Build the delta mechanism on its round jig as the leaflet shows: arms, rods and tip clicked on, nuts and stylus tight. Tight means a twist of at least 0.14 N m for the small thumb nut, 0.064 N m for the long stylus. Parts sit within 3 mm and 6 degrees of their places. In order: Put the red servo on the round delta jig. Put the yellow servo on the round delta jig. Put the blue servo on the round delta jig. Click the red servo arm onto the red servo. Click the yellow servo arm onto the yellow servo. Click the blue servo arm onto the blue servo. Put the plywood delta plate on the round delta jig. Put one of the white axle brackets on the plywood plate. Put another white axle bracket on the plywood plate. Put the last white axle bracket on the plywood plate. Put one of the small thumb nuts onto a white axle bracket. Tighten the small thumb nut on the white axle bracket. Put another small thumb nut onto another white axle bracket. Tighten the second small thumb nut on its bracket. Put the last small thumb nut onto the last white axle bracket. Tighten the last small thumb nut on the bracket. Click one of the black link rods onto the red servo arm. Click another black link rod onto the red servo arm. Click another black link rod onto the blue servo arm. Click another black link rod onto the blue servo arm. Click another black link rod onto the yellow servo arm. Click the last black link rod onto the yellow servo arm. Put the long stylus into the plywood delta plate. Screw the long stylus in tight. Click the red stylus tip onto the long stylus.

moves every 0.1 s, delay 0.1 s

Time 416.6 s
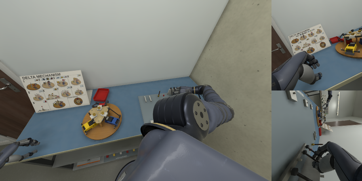C546 R586651391464568564407482467007t515536624i524557625m506557625r490540566l479539560e593593307 L361642282527588538519534408020t515470624i521436626m504436625r488435622l473433610e401610181 E445546

Rt500504500i499494500m500495500
Rt500503499i499498499m500499499
Rt501507497i498497498m499497498r500500498l500500498
Rt501511496i499496497m499496497r500500497
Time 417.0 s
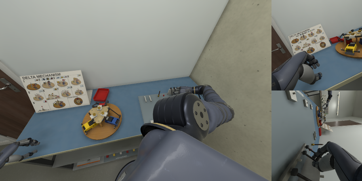C546 R586651391464568564407482467003t515536625i524554626m507555626r490540566l479539560e593593308 L361642282527588538519534408020t515470624i521436626m504436625r488435622l473433610e401610181 E445546

Rl501500497
Ri499495499m500495498r500500497l501501497
Ri499495499m500495498r500500497
Rl500500498
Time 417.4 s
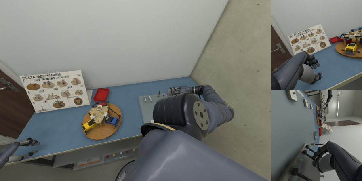C546 R586651391464568564407482467002t515538624i524554625m506555625r491540563l479539557e593593307 L361642282527588538519534408020t515470624i521436626m504436625r488435622l473433610e401610181 E445546

Rr500500497l500500498
hold
Rl501499500
Rl501499500
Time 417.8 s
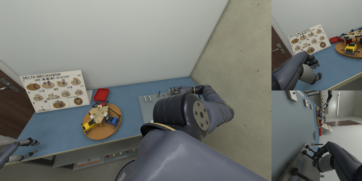C546 R586651391464568564407482467002t515538624i524554626m506554625r491540559l479540554e593593307 L361642282527588538519534408020t515470624i521436626m504436625r488435622l473433610e401610181 E445546

hold
Rl501499500
hold
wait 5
R500494500
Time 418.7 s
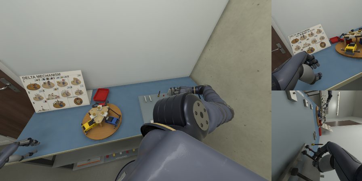C546 R586651391464568564407482467002t515538624i524554626m506554625r491540559l480538554e593593308 L361642282527588538519534408020t515470624i521436626m504436625r488435622l473433610e401610181 E445546

R498487499499499499500
R490482495496497497500
R479479489493494495500
R466481482491491494500e515478485
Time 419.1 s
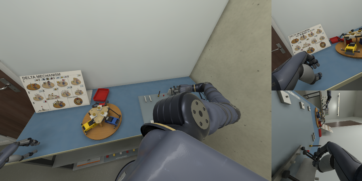C546 R583646390465572560408483465002t515538624i524554626m506554625r491540559l480538554e595590305 L360642282527589538519534408020t515470624i521436626m504436625r488435622l473433610e401610181 E445546

R457487478489490494500
R453492476490489494500
R453494476491489493500
R453495475492489494500
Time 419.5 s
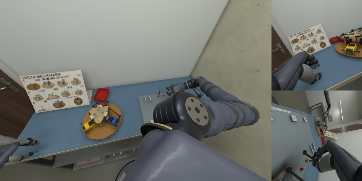C546 R565641380465583543412487454002t515538624i524554626m506554625r491540559l480538554e601581299 L361642282527588538519534408020t515470624i521436626m504436625r488435622l473433610e401610181 E445546

R452496475494489495500
R453496475495489495500e502486508
R453496475495489496500e501486512
R453497475496489497500
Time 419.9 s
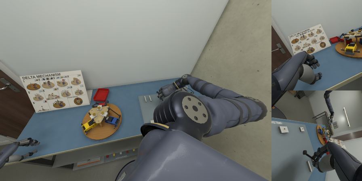C546 R544639368467590530420490441002t515538624i524554626m506554625r491540559l480538554e602575301 L361642282527588538519534408020t515470624i521436626m504436625r488435622l473433610e401610181 E445546

R453497475497489498500
R453496475499489499500
R454497475499489499500
R454497475500489500500
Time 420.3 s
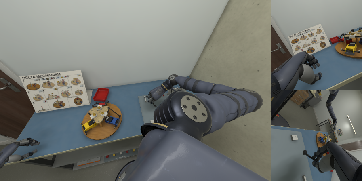C546 R524638357466592521430491429002t515538624i524554626m506554625r491540559l480538554e601571307 L361642282527589538519534408020t515470624i521436626m504436625r488435622l473433610e401610181 E445546

R453497475500489502500
R454497475501489503500
R454496474501489504500e485500528
R454496474501489505500e481496533
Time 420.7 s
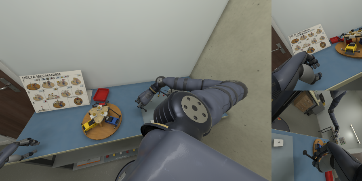C546 R503637346461591516443490418002t515538624i524554626m506554625r491540559l480538554e597570319 L361642282527589538519534408020t515470624i521436626m504436625r488435622l473433610e401610181 E445546

R454497475502490506500e475484541
R454497475502490507500e469475546
R455498475502489509500e461474547
R455498475502489510500e455480544
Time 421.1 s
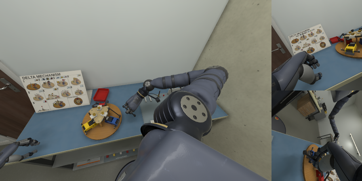C546 R483635334451587511458488410002t515538624i524554626m506554625r491540559l480538554e586563336 L361642282527589538519534408020t515470624i521436626m504436625r488435622l473433610e401610181 E445546

R454499475501489511500e450486540
R454501476501489513500e446492535
R456505477501490514500e449503528 Le500500500
R464509481501492512500e460514517
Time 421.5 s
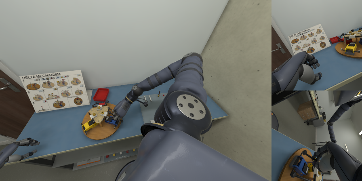C546 R463635323437577503476484404002t515538624i524554626m506554625r491540559l480538554e564556354 L361642282527589538519534408020t515470624i521436626m504436625r488435622l473433610e401610181 E445546

R473513485500493511500e471521510
R485512493500496508500e487520503
R495510499500498504500e497515499
R500506501e500510498
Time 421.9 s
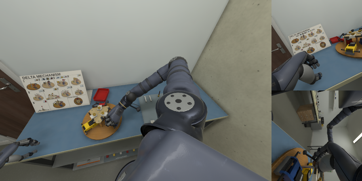C546 R453640317427569497486481403002t515538624i524554626m506554625r491540559l480538554e552564359 L361642282527588538519534408020t515470624i521436626m504436625r488435622l473433610e401610181 E445546

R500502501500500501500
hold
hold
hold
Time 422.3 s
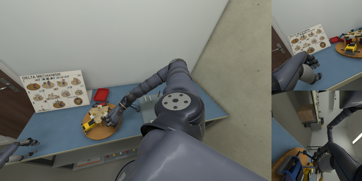C546 R453641317427568497487481403002t515538624i524554626m506554625r491540559l480538554e552566359 L361642282527588538519534408020t515470624i521436626m504436625r488435622l473433610e401610181 E445546

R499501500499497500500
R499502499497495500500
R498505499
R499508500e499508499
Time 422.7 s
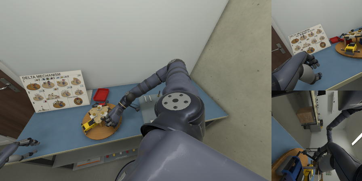C546 R452642317427568492491479403002t515538624i524554626m506554625r491540559l480538554e550567359 L361642282527588538519534408020t515470624i521436626m504436625r488435622l473433610e401610181 E445546

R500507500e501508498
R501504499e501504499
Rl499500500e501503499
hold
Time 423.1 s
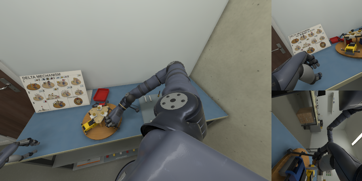C546 R452644317427568492491478403000t516543623i524552625m506551624r491540559l480538554e550570358 L360642282527588538519534408020t515470624i521436626m504436625r488435622l473433610e401610181 E445546

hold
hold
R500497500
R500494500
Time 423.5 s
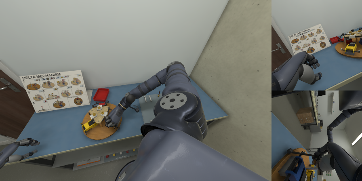C546 R452644317427568492491478403000t516543623i524552625m506551624r491540559l479538554e550570358 L361642282527588538519534408020t515470624i521436626m504436625r488435622l473433610e401610181 E445546

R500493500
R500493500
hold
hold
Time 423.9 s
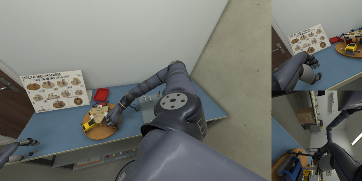C546 R452641317427568492491479403000t516543623i524552625m506551624r491540559l479538554e551569358 L361642282527588538519534408020t515470624i521436626m504436625r488435622l473433610e401610181 E445546

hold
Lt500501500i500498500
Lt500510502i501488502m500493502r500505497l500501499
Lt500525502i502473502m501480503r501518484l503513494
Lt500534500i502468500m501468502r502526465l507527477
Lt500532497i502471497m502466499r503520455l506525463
